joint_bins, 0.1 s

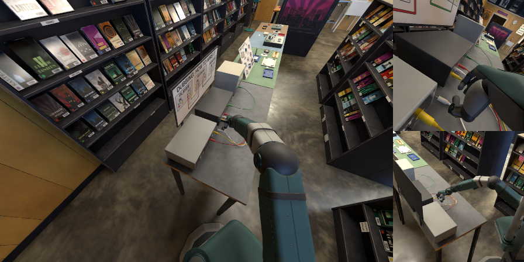R joints -55 58 70 12 28, 460 632 60, -16 26 -95, 84 55 1, 9, tips 18 30 106, 18 64 107, 7 44 74. Torso joints 665. Base. Head 57 51. Camera -19 237 750, 34 52 -78, 84 -54 0

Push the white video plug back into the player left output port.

128 130 127 127 128 23 128 128 128 128 128 128 128 128 128 128 128 128 128 128 128
